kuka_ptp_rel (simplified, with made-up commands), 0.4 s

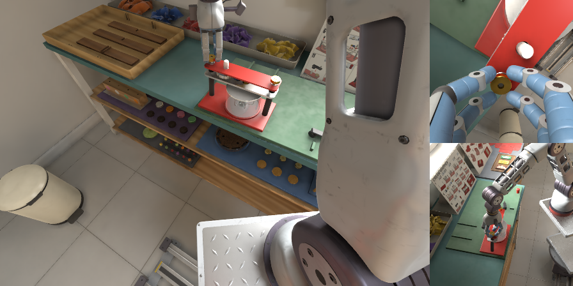R joints -15 28 95 -1 57 -166, 855 147 188, 0 -1 -100, -100 -3 0, 12, tips 18 -13 147, 18 14 146, -18 14 147, -18 -14 147. Torso joints 355. Head -5 56. Camera 301 184 534, 55 -5 -83, -9 -100 0

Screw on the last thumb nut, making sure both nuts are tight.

PTP_REL {A1 -0.01, A2 0.34, A3 0.19, A4 0.00, A5 -0.48, A6 1.71}
GRIP(0.9)
SET_thumb({thumb_x 0.0, thumb_y -0.6, thumb_z 0.1})
SET_index({index_x 0.0, index_y -4.8, index_z 0.1})
SET_middle({middle_x 0.0, middle_y -5.9, middle_z 0.1})
SET_ring({ring_x 0.0, ring_y 4.8, ring_z 0.1})
